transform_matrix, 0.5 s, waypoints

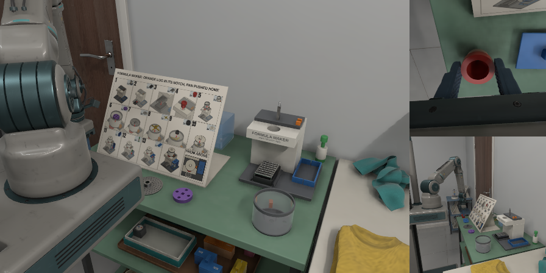R 359 277 39, 0 0 -100, 0 -100 0, 44. Base. Camera -264 -489 582, 79 40 -47, 45 -89 0
matrix: 1.000 -0.001 -0.002 0.359 -0.001 -1.000 -0.002 0.277 -0.002 0.002 -1.000 0.039; gripper: 0.044
base: 0.000 0.000 0.000

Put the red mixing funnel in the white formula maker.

matrix: 1.000 -0.001 -0.001 0.366 -0.001 -1.000 -0.001 0.246 -0.001 0.001 -1.000 0.121; gripper: 0.040
